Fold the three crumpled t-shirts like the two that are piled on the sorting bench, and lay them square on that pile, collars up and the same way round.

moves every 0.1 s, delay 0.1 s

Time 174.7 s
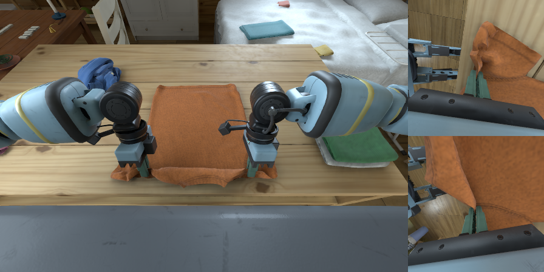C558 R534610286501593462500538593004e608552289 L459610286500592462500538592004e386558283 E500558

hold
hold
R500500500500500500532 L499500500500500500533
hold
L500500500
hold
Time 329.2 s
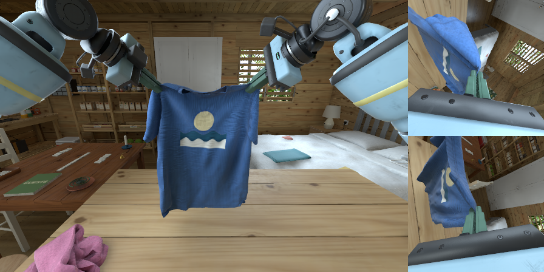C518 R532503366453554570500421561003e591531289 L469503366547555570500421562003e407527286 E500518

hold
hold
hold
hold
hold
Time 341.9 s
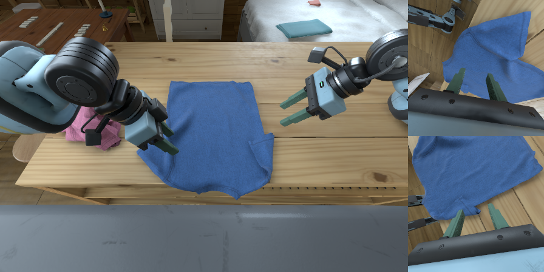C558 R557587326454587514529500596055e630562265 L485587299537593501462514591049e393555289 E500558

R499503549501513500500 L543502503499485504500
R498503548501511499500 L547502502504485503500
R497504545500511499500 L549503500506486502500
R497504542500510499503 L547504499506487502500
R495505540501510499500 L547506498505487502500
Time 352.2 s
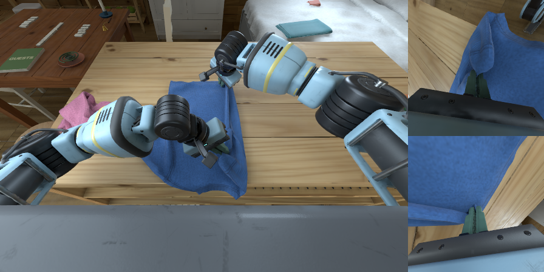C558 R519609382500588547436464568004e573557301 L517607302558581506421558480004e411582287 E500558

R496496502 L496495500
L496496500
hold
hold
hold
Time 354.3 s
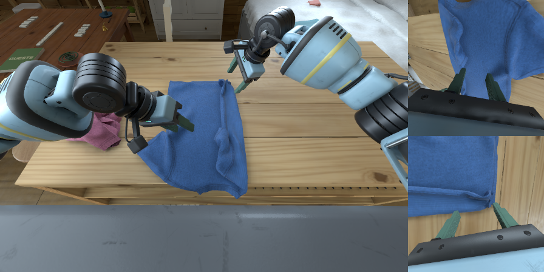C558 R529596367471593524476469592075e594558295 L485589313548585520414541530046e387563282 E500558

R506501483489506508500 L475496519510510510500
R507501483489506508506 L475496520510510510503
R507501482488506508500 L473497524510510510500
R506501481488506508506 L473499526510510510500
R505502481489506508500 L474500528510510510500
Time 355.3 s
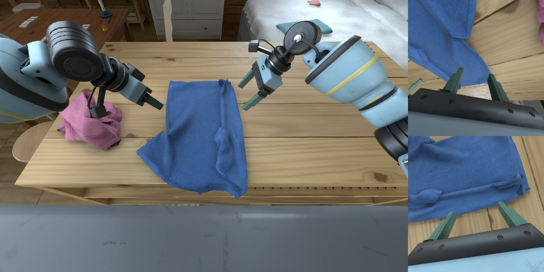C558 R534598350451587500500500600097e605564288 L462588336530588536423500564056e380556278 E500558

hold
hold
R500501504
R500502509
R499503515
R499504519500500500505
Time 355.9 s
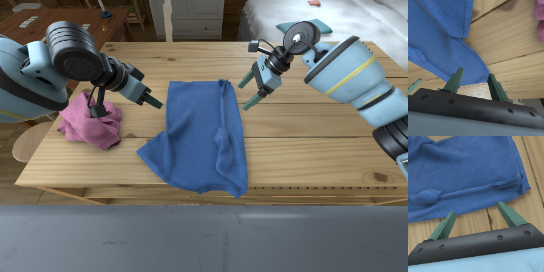C558 R534599352451587500500500600097e602564290 L462588336530588536423500564056e380556278 E500558

R497506523
R496507525
R495509523
R494512519
R491514514
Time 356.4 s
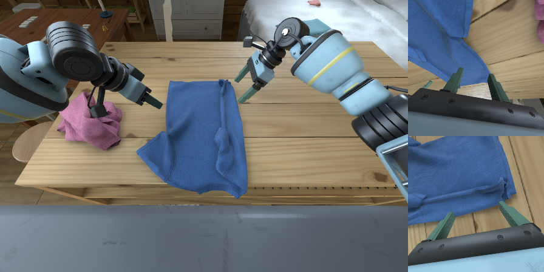C558 R532602364451587499499501600102e590562295 L462588336530588536423500564056e380556278 E500558

R487515510501500500503
R482513505
R477509502500501500496
R475504501
R475503500500500500500
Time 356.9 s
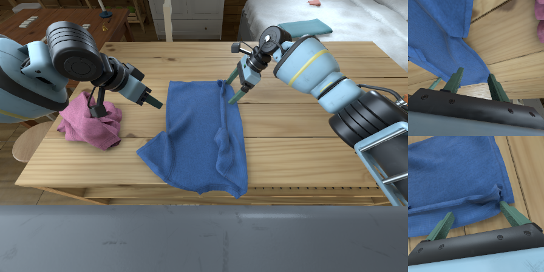C558 R523609368450587499500501600100e580563298 L462588336530588536423500564056e380556278 E500558

R475501501
R474500503
R474498504
R476496503
R479490502
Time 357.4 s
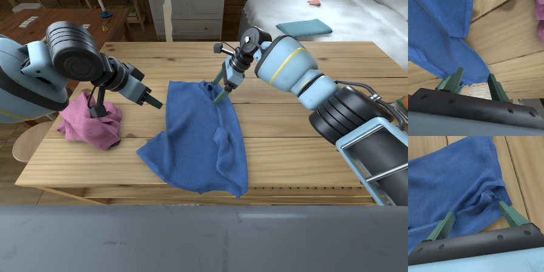C558 R509609369450587499500501600100e569561300 L462588336530588536423500564056e380556278 E500558

R483484500500500500490
R489480496500500500490
R494477493500500500490
R498479489
R499482485500500500492
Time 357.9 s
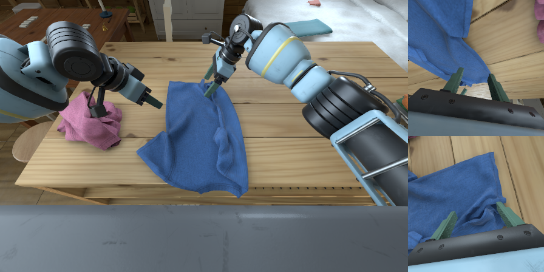C558 R502599367451587499500501600087e569558301 L462588336530588536423500564056e380556278 E500558

R500484483
R500485482
R500488486
R500492490
hold
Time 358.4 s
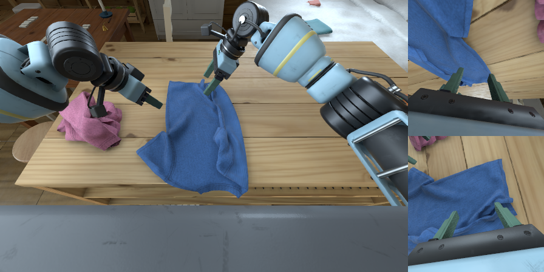C558 R502591359451587500500500600082e577558300 L462588336530588536423500564056e380556278 E500558

R500499498500500500503
R500500500
R500500500500500500496
hold
hold
R504501504500504500493
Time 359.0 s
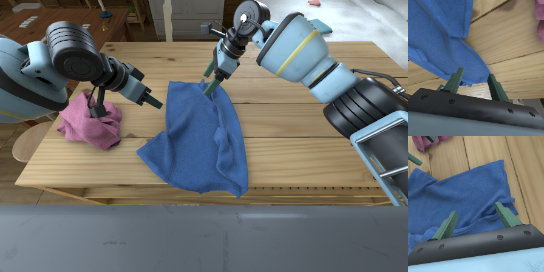C558 R502591358451587500500500600085e578558300 L462588336530588536423500564056e380556278 E500558

R509503509500509500489
R514504513500513500500
R516504515500515500497
R517506516500517499500
R518507516500517499497
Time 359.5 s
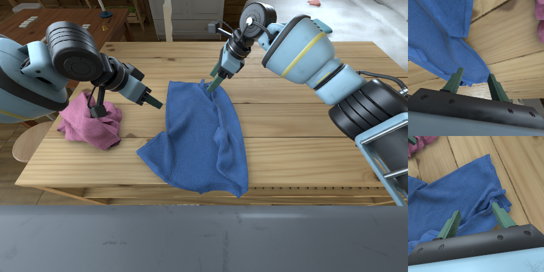C558 R508592364452587510520501598071e582559299 L462588336530588536423500564056e380556278 E500558

R519507517500517499500
R519506517500517499497
R519506517500517499500
R519506517500517499497
R518506517500517499500
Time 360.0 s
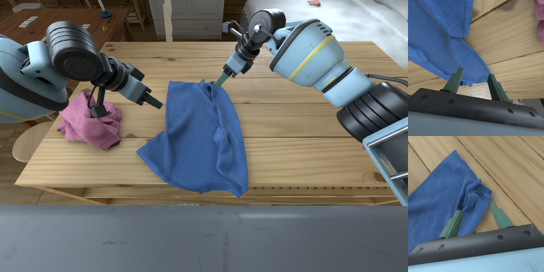C558 R519596373459588524550500586063e586559298 L462588336530588536423500564056e380556278 E500558

R517505516500516499500
R515504514500514500500
R512503511500511500500
R507502506
R502500502500502499503
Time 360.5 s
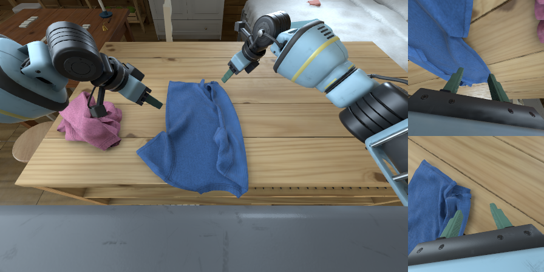C558 R526598380467588533570500571062e586559298 L462588336530588536423500564056e380556278 E500558

hold
R499500500500500500495
hold
hold
hold
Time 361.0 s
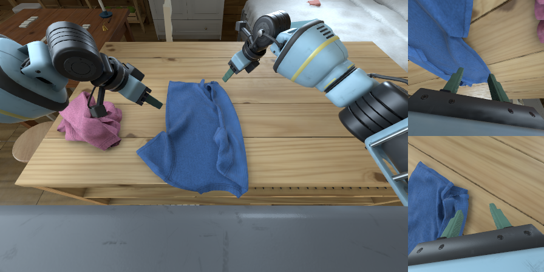C558 R526598380467589533571500571060e586559298 L462588336530588536423500564056e380556278 E500558

R494502501500500500496
R487505502500500500491
R483508503
R484511502500500500495
R488514501
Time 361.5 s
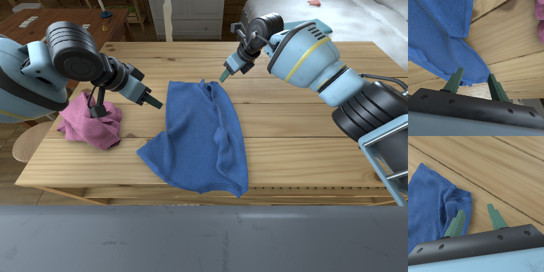C558 R521601381467589533571500571047e580559299 L462588336530588536423500564056e380556278 E500558

R493517500
R496517501
R498515501
R499508500
R500503500
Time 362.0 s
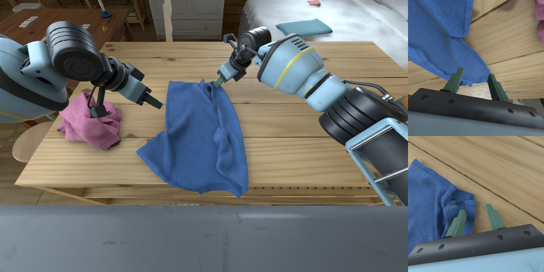C558 R518609382467589533571500571046e577563298 L462588336530588536423500564056e380556278 E500558

hold
R500500500
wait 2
R500501500
R499502501
hold
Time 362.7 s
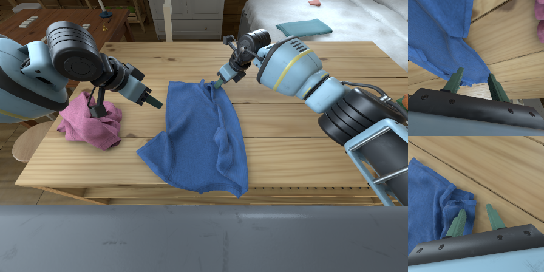C558 R518609382467589533571500571046e577563299 L462588336530588536423500564056e380556278 E500558

R499502500500500500492
R499502499
R498501498500500500485
R497500498
R497500497500500500492
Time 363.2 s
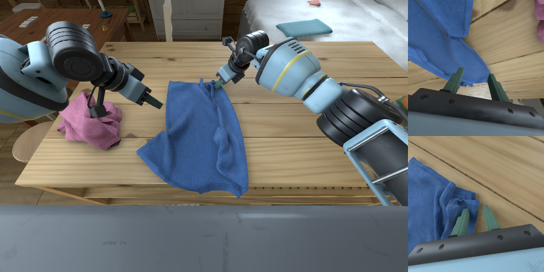C558 R517610381467589533571500571031e577563298 L462588336530588536423500564056e380556278 E500558

R497501497
R497501497500500500493
R497501497
R497501498500500500492
R497501498
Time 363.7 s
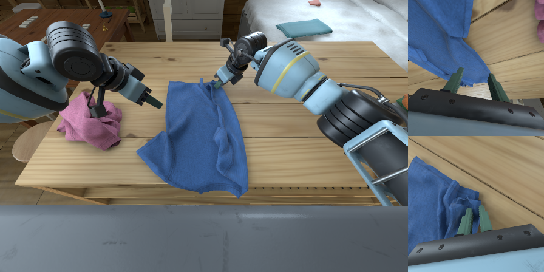C558 R516610380467589533571500571009e577564298 L462588336530588536423500564056e380556278 E500558

R496502498500500500495
R496502497
R497502497
R498502499
hold
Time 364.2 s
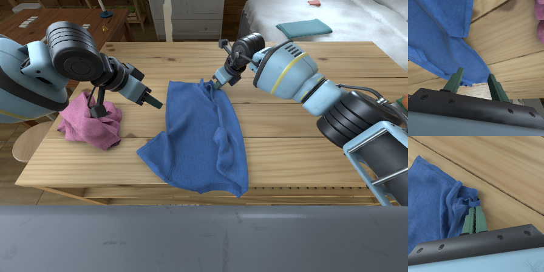C558 R514611379467588533571500571003e577564298 L462588336530588536423500564056e380556278 E500558

hold
hold
R499502500
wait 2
R503501500
R507500501
R511499503
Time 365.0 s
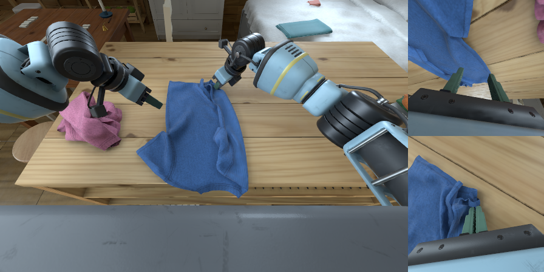C558 R515610379467588533571500571003e578564298 L462588336530588536423500564056e380556278 E500558

R514499504
R515500504
R515500504
R514500503
R514500503
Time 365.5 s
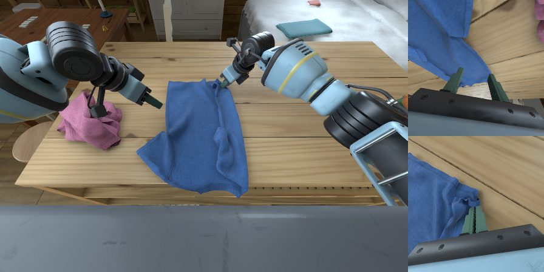C558 R522610381467588533571500571003e582564297 L462588336530588536423500564056e380556278 E500558

R512501502
R509501501
hold
hold
hold
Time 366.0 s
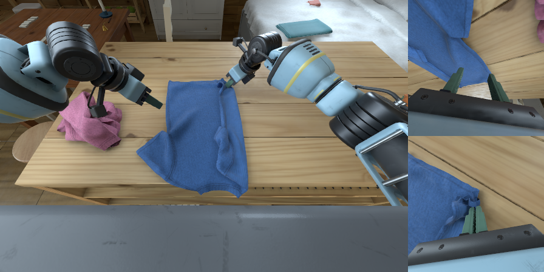C558 R526610381467588533571500571003e584564297 L462588336530588536423500564056e380556278 E500558

R501500502500500500515
R502500504500500500521
R503499504
R502498503
hold
